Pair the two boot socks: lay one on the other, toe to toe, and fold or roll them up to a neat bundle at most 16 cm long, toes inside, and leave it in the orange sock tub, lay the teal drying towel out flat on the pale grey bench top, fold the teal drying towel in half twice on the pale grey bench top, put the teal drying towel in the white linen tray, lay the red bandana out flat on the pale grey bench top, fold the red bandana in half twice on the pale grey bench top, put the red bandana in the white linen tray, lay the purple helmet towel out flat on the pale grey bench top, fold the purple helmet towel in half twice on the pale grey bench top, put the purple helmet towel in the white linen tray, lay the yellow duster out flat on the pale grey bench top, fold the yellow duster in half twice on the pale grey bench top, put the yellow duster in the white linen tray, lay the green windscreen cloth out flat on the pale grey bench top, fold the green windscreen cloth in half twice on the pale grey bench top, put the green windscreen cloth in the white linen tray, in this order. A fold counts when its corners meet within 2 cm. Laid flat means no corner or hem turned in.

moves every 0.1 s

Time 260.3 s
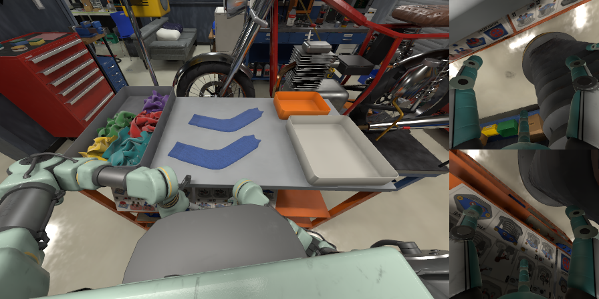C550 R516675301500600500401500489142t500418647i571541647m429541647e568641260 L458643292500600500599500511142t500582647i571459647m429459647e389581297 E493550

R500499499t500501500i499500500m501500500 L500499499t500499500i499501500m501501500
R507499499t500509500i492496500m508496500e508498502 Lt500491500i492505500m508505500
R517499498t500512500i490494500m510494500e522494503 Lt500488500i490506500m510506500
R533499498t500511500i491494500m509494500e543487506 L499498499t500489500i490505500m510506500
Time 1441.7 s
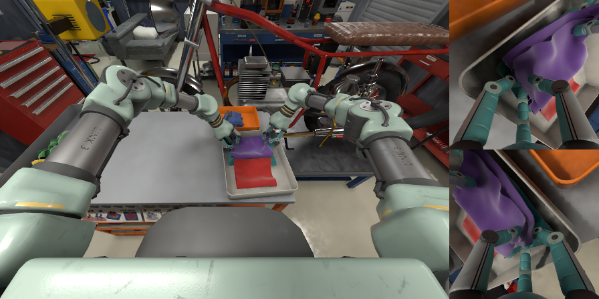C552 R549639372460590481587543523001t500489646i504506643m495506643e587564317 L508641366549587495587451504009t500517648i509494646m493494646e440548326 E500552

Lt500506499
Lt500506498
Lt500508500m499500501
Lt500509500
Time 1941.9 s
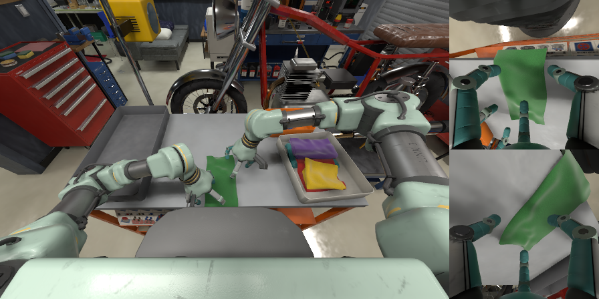C552 R510635332475597497405474483088t500448647i545526646m455526647e589557317 L485637303530595499413527459088t500552647i545474647m455474647e401604297 E500552

R534493461496513514500 L473495496499499483500e454517446
R530494459496513516500 L474497496500499481500e456517440
R522496457497511518500 L476498494504501481500e460516436
R515498456499509520500 L478499492509504481500e464513433
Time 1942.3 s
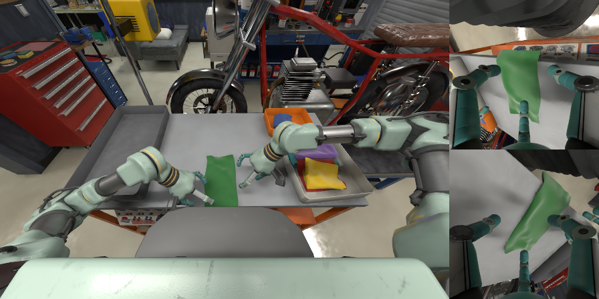C552 R520632318456590498410456499089t500448647i545526646m455526647e610561304 L476635301551586500422547459088t500552647i545474647m455474647e387609279 E500552

R509501455501507521500 L480499489513506482500e468509431
R506502455502507522500 L481500485515507483500e472505429
R503504455502506523500 L483501483515508483500e475501429
R501504457501506523500 L485501482516508483500
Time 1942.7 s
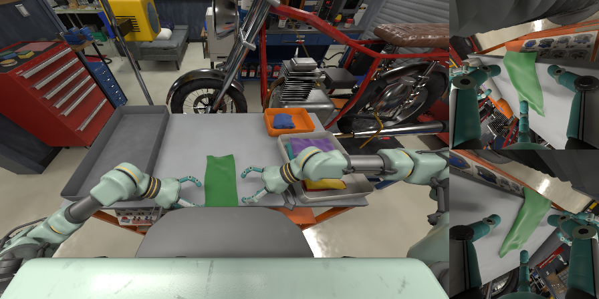C552 R521633304435576504424435505089t500448647i545526646m455526647e624571287 L470635298567574508430567473088t500552647i545474647m455474647e377611257 E500552

R500506461501506523500 L488501483516508483500
R500508467502507522500 L491503484515506483500
R499517474503509520500 L495512487513501484500
R498525481503512517500 L499523489510494486500
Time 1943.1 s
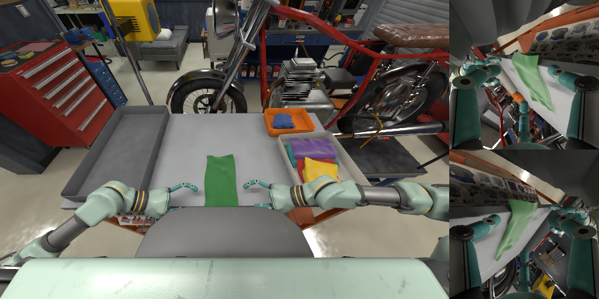C552 R521636295421560511440420508089t500448647i545526646m455526647e631579271 L468635294579560513441580488088t500552647i545474647m455474647e372610236 E500552

R493535488503515514500e497546460 L505534493507488488500e528524439
R489540493502515511500e489552462 L509539496504485491500e538529444
R485535497502513508500e485550469 L513534500502487493500e539529459
R484526500501510505500e484542476 L514525503502490496500
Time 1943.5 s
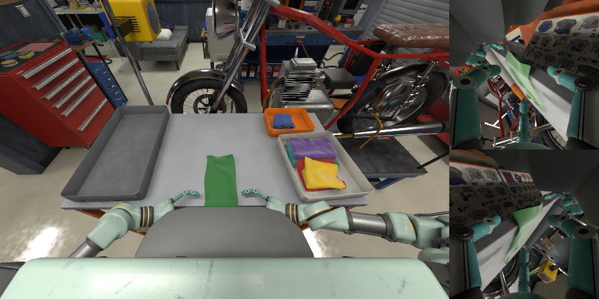C552 R517648293416548526455412514089t500448647i545526646m455526647e629594259 L471648293583548529454588485088t500552647i545474647m455474647e382618219 E500552

R488514501e488527485 L511514503501495498500
hold
hold
hold
